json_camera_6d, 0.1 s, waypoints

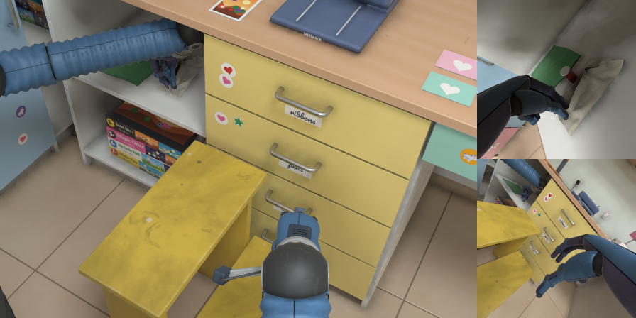R 78 166 946, 1 50 86, 20 -85 49, 65, tips 15 1 143, 24 81 142, 6 81 142, -9 31 71. L -181 -205 1558, 1 69 72, 81 42 -42, 0, tips 15 -35 143, 25 -47 143, 7 -47 143, -9 -36 58. Camera 1448, 3 -67 -74
{"right": {"position": [0.078, 0.166, 0.946], "rotation": [-0.981, -0.164, 0.108, 0.196, -0.848, 0.492], "gripper": 0.065, "thumb": [0.015, 0.001, 0.143], "index": [0.024, 0.081, 0.142], "middle": [0.006, 0.081, 0.142], "ring": [-0.009, 0.031, 0.071]}, "left": {"position": [-0.181, -0.205, 1.558], "rotation": [0.590, -0.588, 0.553, 0.807, 0.419, -0.416], "gripper": 0.000, "thumb": [0.015, -0.035, 0.143], "index": [0.025, -0.047, 0.143], "middle": [0.007, -0.047, 0.143], "ring": [-0.009, -0.036, 0.058]}}

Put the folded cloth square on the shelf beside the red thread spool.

{"right": {"position": [0.077, 0.166, 0.946], "rotation": [-0.980, -0.166, 0.112, 0.200, -0.849, 0.489], "gripper": 0.064, "thumb": [0.015, 0.001, 0.143], "index": [0.024, 0.081, 0.142], "middle": [0.007, 0.082, 0.142], "ring": [-0.009, 0.031, 0.071]}, "left": {"position": [-0.179, -0.203, 1.557], "rotation": [0.614, -0.574, 0.542, 0.789, 0.436, -0.433], "gripper": 0.000, "thumb": [0.016, -0.048, 0.142], "index": [0.023, -0.041, 0.140], "middle": [0.006, -0.041, 0.139], "ring": [-0.009, -0.036, 0.058]}}
